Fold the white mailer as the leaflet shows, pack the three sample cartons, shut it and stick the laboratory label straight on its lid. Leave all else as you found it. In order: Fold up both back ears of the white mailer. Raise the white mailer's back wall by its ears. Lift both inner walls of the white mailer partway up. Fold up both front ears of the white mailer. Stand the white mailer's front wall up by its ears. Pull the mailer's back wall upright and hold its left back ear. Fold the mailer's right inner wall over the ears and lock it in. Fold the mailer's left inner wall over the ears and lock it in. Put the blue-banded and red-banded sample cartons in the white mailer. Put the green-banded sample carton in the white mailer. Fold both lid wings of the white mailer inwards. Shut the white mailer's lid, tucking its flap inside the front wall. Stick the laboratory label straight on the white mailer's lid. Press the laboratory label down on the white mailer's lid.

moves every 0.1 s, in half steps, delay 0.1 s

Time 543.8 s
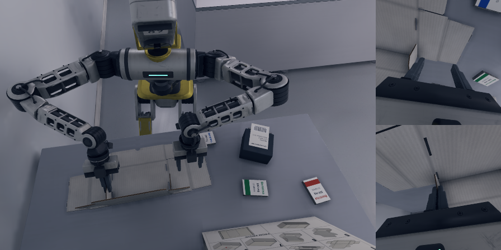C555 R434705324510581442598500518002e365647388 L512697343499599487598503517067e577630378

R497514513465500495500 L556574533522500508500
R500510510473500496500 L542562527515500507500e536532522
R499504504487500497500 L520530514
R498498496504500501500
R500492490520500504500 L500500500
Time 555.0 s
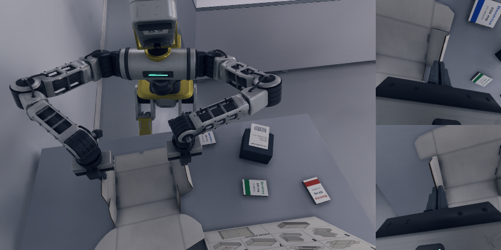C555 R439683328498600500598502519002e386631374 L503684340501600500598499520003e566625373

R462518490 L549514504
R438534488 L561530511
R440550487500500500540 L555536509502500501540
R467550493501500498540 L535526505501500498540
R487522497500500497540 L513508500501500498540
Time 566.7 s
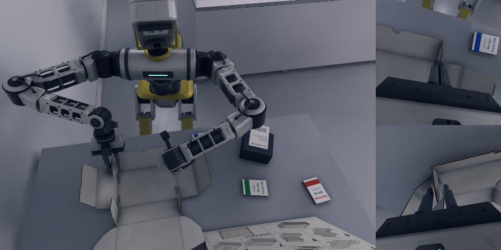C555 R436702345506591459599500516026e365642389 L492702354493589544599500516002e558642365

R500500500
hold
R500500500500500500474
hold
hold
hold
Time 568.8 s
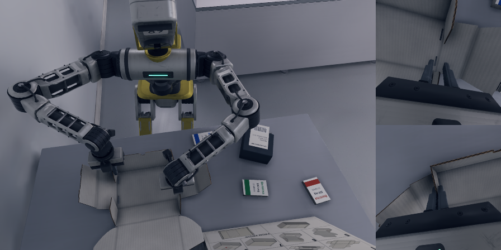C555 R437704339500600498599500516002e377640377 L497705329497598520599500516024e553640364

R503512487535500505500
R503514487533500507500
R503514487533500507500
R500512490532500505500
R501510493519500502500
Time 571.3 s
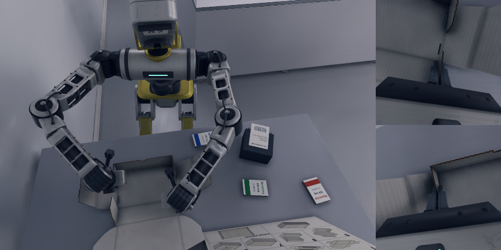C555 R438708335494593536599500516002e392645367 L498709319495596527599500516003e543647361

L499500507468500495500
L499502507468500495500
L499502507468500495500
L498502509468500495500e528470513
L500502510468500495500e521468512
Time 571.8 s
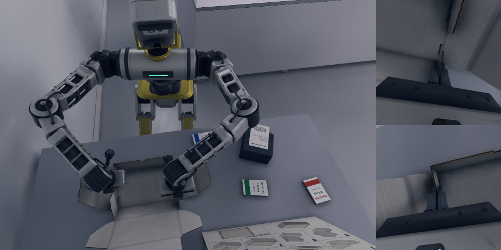C555 R438708335494593536599500516002e392645367 L498709321501600496599500516003e554638365

L501502508468500495500e515474510
L499504507468500495500
L499504507468500495500
L499504507468500495500
L499504507468500495500
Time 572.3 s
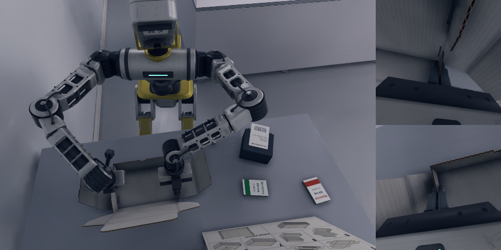C555 R438708335494593536599500516002e393645367 L497710323506594465599500516003e557632367

L499506507467500493500e487484500
L499506507467500493500
L499506504467500493500
L499506504468500495500
L499504504477500497500
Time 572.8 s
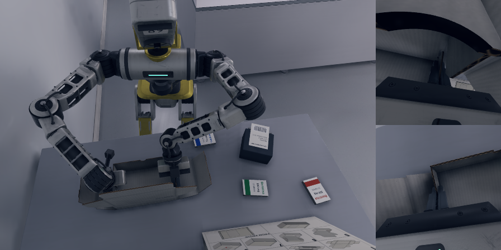C555 R438708335494593536599500516002e393645367 L497711325510578438599500516003e553631366

R500502500500500500522 L499502502486500499500
hold
R500500500
L500504500496500499500
R500492497
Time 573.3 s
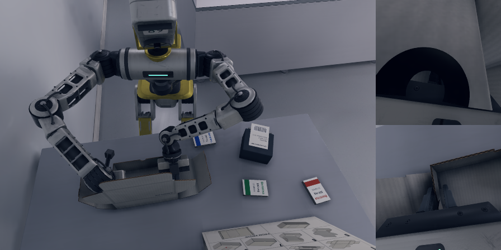C555 R438708335494593536599500516024e392645367 L497711325511575435599500516003e552632365

R501464486
R503434474498500499504
R497420479489500494500e495454509
R488420490479500491505e466452526 Le493498499
R479432501472502487500
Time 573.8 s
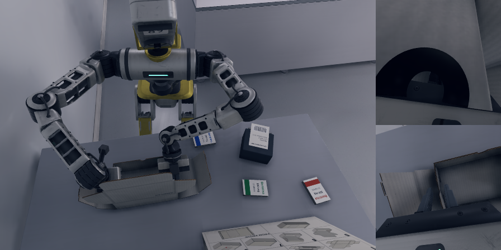C555 R436690331499597526599497516033e390636370 L497711325511575434599500516003e551631366

R474444507469502485505
R470450509468500482500
R462454505467500483506
R441466490472502487500
R419482472478500489505
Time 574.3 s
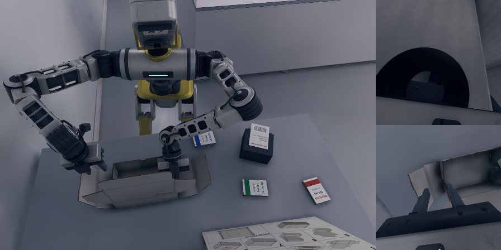C555 R426678332513599499598488517044e371633385 L497711325511575434599500516003e551631366

R409496459484500494500
R407506455488500498504e474512528
R410516455490500497500e479512522
R418528458491500495500
R448554475495498491500
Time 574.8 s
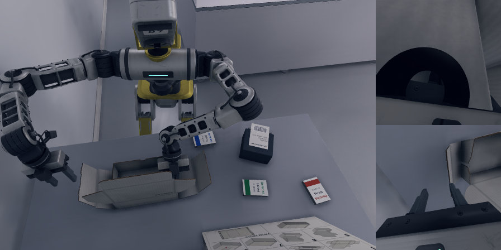C555 R402681320518598487597485519053e363638392 L497711325511575434599500516003e551631366

R480568489499498486500
R497548497500500490500
R501520498
R503504500
hold
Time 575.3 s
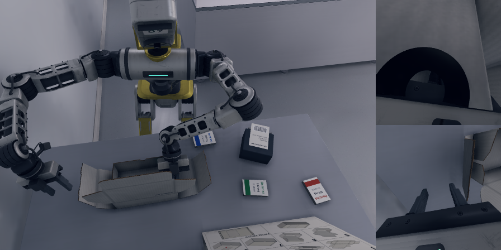C555 R399691319525596487596478520053e361643394 L497711325511575434599500516003e551631366

hold
R518524507503498487500
R535544514506496474500
R551526513503496477500
R565492512501498486500
R572478513502498488500
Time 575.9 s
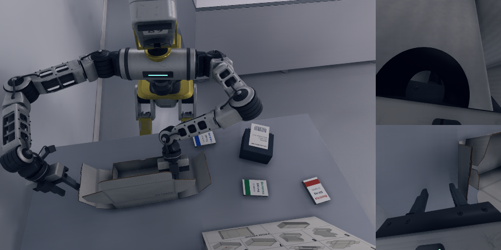C555 R408696321538592490591464521053e361647394 L497711325511575434599500516003e551631366

R571478512502498491500e510486488
R571482512
R572486510
R568498509
R562506510
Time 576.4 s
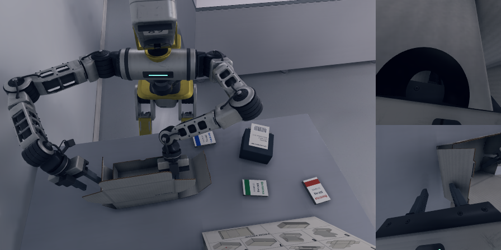C555 R428691325543590491589460522053e365644389 L497711325511575435599500516003e551631366

R556514510
R551520508497500500500
R540528505493500502500
R529536503489502507493
R517540498486504514500
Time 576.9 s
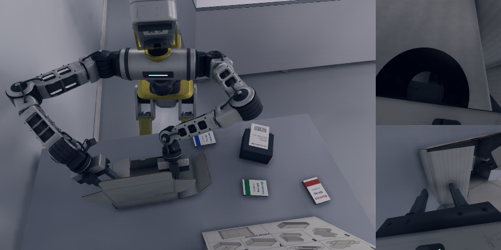C555 R441696327541590487590462523052e368645385 L497711325511575435599500516003e551631366

R504540493481506523489e510486490
R496534489477508525500
R490532490475510524486
R487532487474510522500
R489532488475510521493
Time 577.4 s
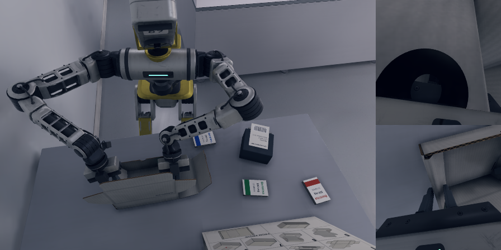C555 R441705325521592466597485521022e371642382 L497711326511575435599500517003e551631366

R486532489480510518500
R486530491489508514500
R488520495
hold
R493504496499502502500
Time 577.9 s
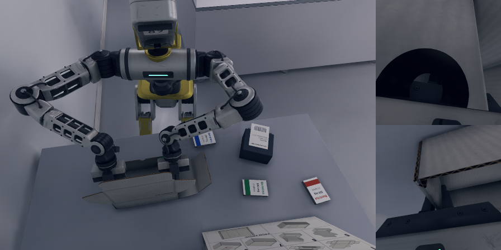C555 R440711323509588454599499517016e373644380 L497711326511575435599500516003e551631366

R494504498500502503484
hold
hold
hold
R494502498
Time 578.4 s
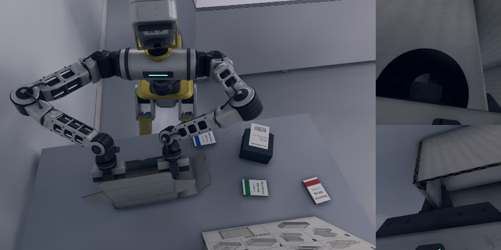C555 R440712323508588454599499516011e373644380 L497711326510575435599500516003e551631366

hold
hold
hold
R494510498500500500507
R494520498
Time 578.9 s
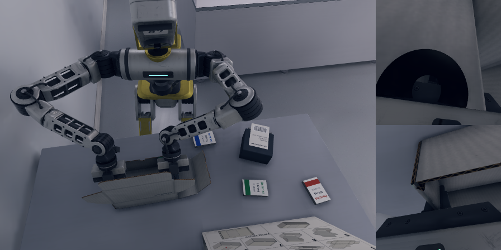C555 R440712323507588454599500516008e373644380 L496711326510575435599500516003e551631366

R494530498
R493536499503502500507
R492544501
R492548501
R493544499500502500507
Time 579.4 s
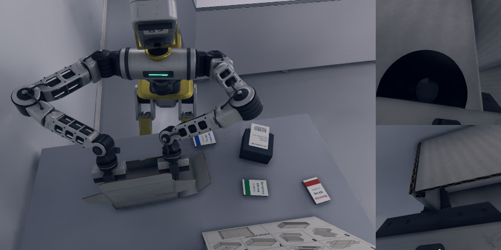C555 R440714323508589454599499517010e374645379 L497712326510576436599500516003e551631365

R491540498
R493522496
R493506496
R493500496
R494500495
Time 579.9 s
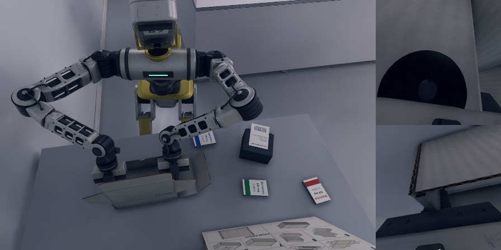C555 R440714323508589455599500516010e373645380 L497711326510575435599500516003e551631366

R494500495
hold
hold
L503504497496498499520
hold
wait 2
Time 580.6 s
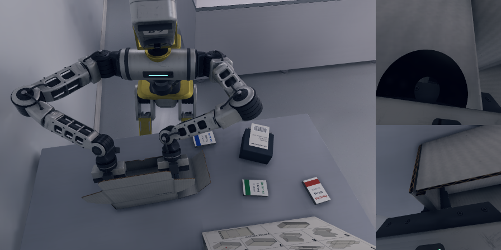C555 R439713323508589454599500516009e373645380 L497711326510574434599500516007e551631366

hold
L500506500
L497492513
L494468536
L491444552500500500500
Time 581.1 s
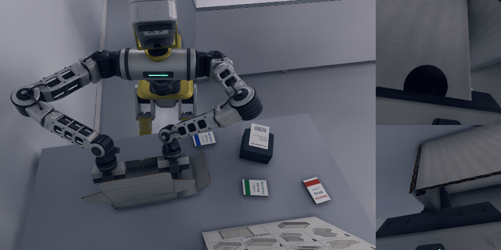C555 R439713323508589455599500516009e373645380 L496708329511574433599500516023e551629366

L491436558e502454517
L498436550507502504505e518452525
L506432536516504508500e550456536
L518432522525506513507
L521438512530508514500
